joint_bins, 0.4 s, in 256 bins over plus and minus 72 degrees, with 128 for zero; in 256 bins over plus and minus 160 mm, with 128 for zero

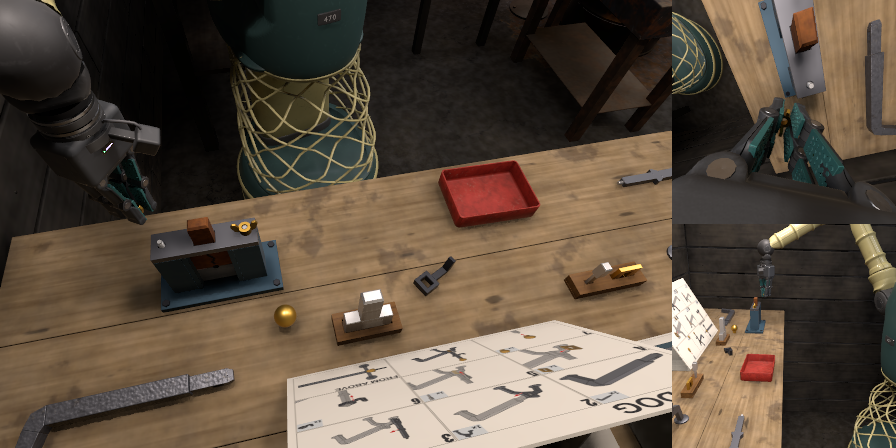R joints 167 29 -9 103 -29 -60 -46, 644 -507 168, 0 1 -100, 69 -72 0, 12. Torso joints 430. Base. Camera 1058 -406 629, -48 25 -84, 43 90 1

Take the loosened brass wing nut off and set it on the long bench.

125 111 109 137 153 143 189 0 128 128 128 128
